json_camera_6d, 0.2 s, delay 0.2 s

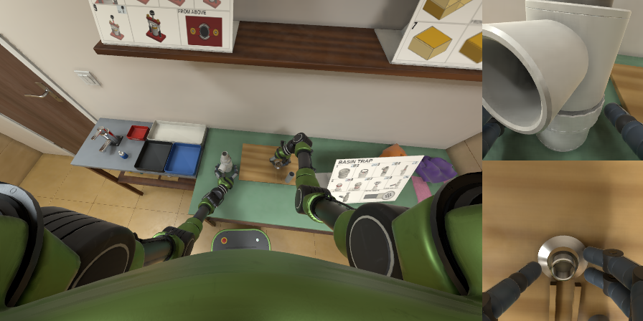R 231 15 1034, 0 46 89, 100 -4 2, 42, tips 0 -30 145, 12 29 147, -12 29 147. L -88 40 1033, 0 -75 66, 100 0 0, 84, tips 0 51 145, 12 -49 146, -12 -50 147. Base. Camera 1764, 0 -46 -89
{"right": {"position": [0.231, 0.015, 1.034], "rotation": [-0.042, -0.887, 0.460, 0.999, -0.036, 0.022], "gripper": 0.042, "thumb": [0.000, -0.030, 0.145], "index": [0.012, 0.029, 0.147], "middle": [-0.012, 0.029, 0.147]}, "left": {"position": [-0.088, 0.040, 1.033], "rotation": [-0.002, -0.656, -0.755, 1.000, -0.003, 0.001], "gripper": 0.084, "thumb": [0.000, 0.051, 0.145], "index": [0.012, -0.049, 0.146], "middle": [-0.012, -0.050, 0.147]}, "base": [0.000, 0.000, 0.000]}

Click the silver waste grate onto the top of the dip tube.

{"right": {"position": [0.230, 0.015, 1.034], "rotation": [-0.042, -0.887, 0.460, 0.999, -0.036, 0.022], "gripper": 0.033, "thumb": [0.000, -0.025, 0.145], "index": [0.012, 0.024, 0.147], "middle": [-0.012, 0.024, 0.147]}, "left": {"position": [-0.088, 0.040, 1.032], "rotation": [-0.002, -0.656, -0.755, 1.000, -0.003, 0.001], "gripper": 0.084, "thumb": [0.000, 0.051, 0.145], "index": [0.012, -0.050, 0.147], "middle": [-0.012, -0.050, 0.147]}, "base": [0.000, 0.000, 0.000]}
